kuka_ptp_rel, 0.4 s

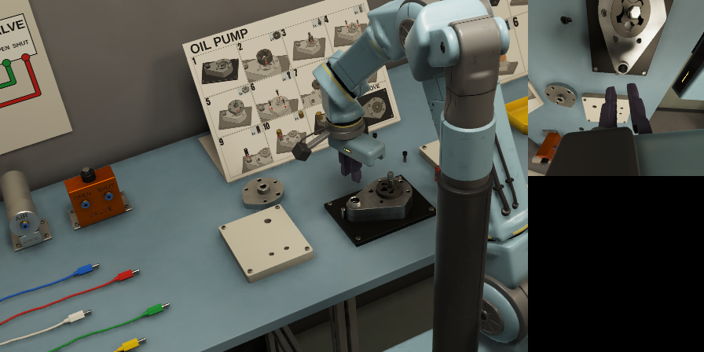R joints -15 15 -9 120 -11 53 64, 452 50 119, 0 -1 -100, -96 -29 0, 15. Torso joints 437. Camera -518 540 972, 75 -25 -61, -40 -91 -12

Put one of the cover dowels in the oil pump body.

PTP_REL {A1 -5.64, A2 3.61, A3 -4.41, A4 1.08, A5 5.11, A6 -5.10, A7 28.78}
